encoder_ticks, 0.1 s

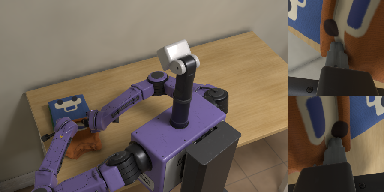R joints 78 -5 89 90 -90 -136 71, 479 95 65, 62 -23 -75, 70 -27 67, 0. L joints 54 72 117 127 -110 -65 -33, 527 218 65, 62 -23 -75, -70 27 -66, 0. Torso joints 669. Base. Camera -578 781 1466, 51 -49 -70, -67 -74 3
2938,1994,3062,3074,1025,505,2850,0,2658,2867,3380,3491,792,1306,1671,0,669,0,0,2048

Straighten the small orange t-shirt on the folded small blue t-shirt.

2953,1977,3054,3083,1073,481,2893,0,2659,2907,3380,3526,808,1311,1673,0,668,0,0,2048
